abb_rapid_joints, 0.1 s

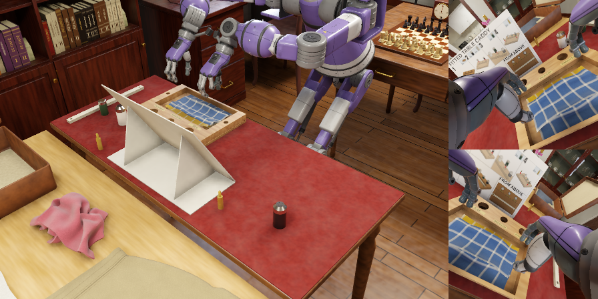R joints 125 66 -96 112 -118 63 -126, 554 -261 134, 0 0 -100, 100 0 0, 50, tips 15 14 124, 24 79 125, 6 79 125, -10 40 66. L joints 116 7 -86 90 49 -89 82, 555 -92 133, 0 0 -100, -100 0 0, 50, tips 15 -14 124, 24 -80 125, 6 -79 125, -10 -40 66. Torso joints 369. Base. Camera 1534 997 935, -55 -59 -59, -70 71 -5
T_ROB_R: MoveAbsJ [124.7,65.6,-95.7,111.9,-118.4,63.3,-125.9], vmax, fine, tool0;
T_ROB_R: g_MoveTo 49.9;
T_ROB_R: Set_thumb [14.8,14.1,124.2];
T_ROB_R: Set_index [24.0,78.9,125.3];
T_ROB_R: Set_middle [6.0,79.2,125.1];
T_ROB_R: Set_ring [-10.3,40.5,65.7];
T_ROB_L: MoveAbsJ [116.2,7.2,-85.6,90.5,48.8,-89.1,82.1], vmax, fine, tool0;
T_ROB_L: g_MoveTo 50.2;
T_ROB_L: Set_thumb [15.1,-14.3,124.4];
T_ROB_L: Set_index [24.1,-79.5,125.2];
T_ROB_L: Set_middle [6.5,-79.5,125.2];
T_ROB_L: Set_ring [-9.9,-40.2,66.4];
Set_torso [369.4];
Set_base [0.0,0.0,0.0];

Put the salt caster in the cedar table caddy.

T_ROB_R: MoveAbsJ [124.5,65.4,-95.7,111.2,-118.2,63.0,-126.3], vmax, fine, tool0;
T_ROB_R: Set_ring [-10.3,40.5,65.8];
T_ROB_L: MoveAbsJ [116.1,6.9,-85.6,89.7,48.9,-88.7,81.7], vmax, fine, tool0;
T_ROB_L: Set_middle [6.4,-79.5,125.2];
T_ROB_L: Set_ring [-9.9,-40.2,66.5];
Set_base [27.7,-14.0,0.0];
